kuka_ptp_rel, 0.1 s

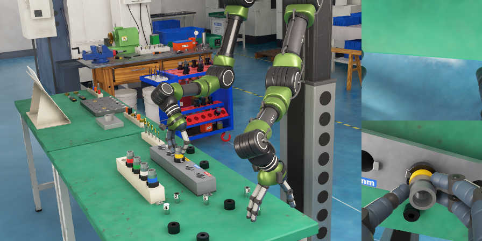R joints -18 17 78 41 -95 92, 527 9 105, 1 3 -100, 35 -94 -2, 23, tips 0 -21 145, 12 19 146, -12 19 146. L joints 38 40 38 -25 -110 -40, 487 588 86, 0 0 -100, -100 0 0, 126, tips 0 75 145, 12 -74 147, -12 -74 147. Torso joints 786. Base. Camera 1254 1670 781, -39 -87 -29, -90 43 -6

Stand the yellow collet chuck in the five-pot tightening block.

R: GRIP(7.7)
L: PTP_REL {A1 0.00, A2 -0.03, A3 0.07, A4 -0.01, A5 -0.03, A6 -0.01}
